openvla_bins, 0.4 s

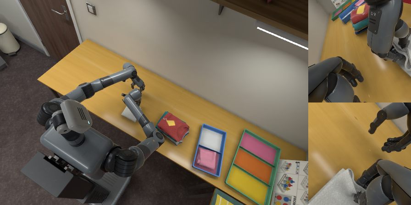R -162 32 1401, -22 78 59, 23 -54 81, 0, tips 16 41 122, 24 58 124, 6 57 124, -13 52 121. L -146 -111 1448, -25 45 86, -91 -41 -5, 44, tips 16 -17 124, 26 -77 125, 6 -77 124, -15 -77 121. Base. Camera 2115, 11 -50 -86

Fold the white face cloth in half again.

128 130 138 116 123 125 0 128 128 128 128 128 128 128 128 128 128 128 128 128 128 128 128 128 128 118 128 128 128 128 128 128 128 128 128 128 128 128 128 128 128
